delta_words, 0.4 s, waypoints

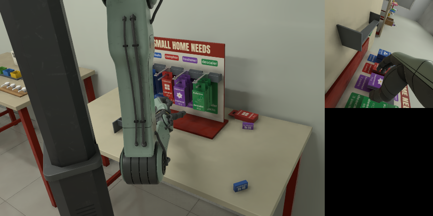R -2 620 1137, 63 29 72, -72 -13 69, 70, tips 19 12 149, 30 101 150, 8 100 150, -13 48 80. Base. Camera 1522, -4 47 88, 100 9 0

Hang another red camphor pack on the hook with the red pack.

R right 55 down 46 near 35 tipnear 7 cw 17 tipleft 16 open 1t500500500i500500500m500500500r500500499 B500500500
